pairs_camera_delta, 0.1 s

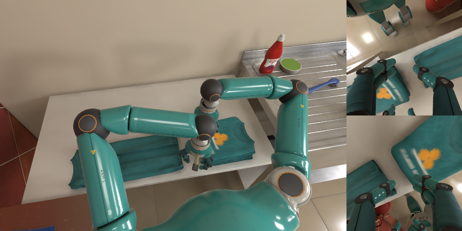R 122 60 826, 0 60 80, 96 22 -16, 36, tips 0 -27 145, 12 26 147, -12 26 147. L 82 173 744, -1 60 80, -96 -23 16, 35, tips 0 27 146, 12 -26 147, -12 -26 147. Base. Camera 842, 0 -60 -80

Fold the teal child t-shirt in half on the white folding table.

R: position x=+0 y=+0 z=+0 rotation rx=+0.0 ry=-0.1 rz=+0.0 grip=+1 thumb thumb_x=+0 thumb_y=+0 thumb_z=+0 index index_x=+0 index_y=-1 index_z=+0 middle middle_x=+0 middle_y=-1 middle_z=+0 | L: position x=+0 y=+0 z=+0 rotation rx=-0.1 ry=+0.0 rz=+0.0 grip=+1 thumb thumb_x=+0 thumb_y=+0 thumb_z=+0 index index_x=+0 index_y=+0 index_z=+0 middle middle_x=+0 middle_y=+0 middle_z=+0 | base forward=+13 left=-29 turn_left=+6.9
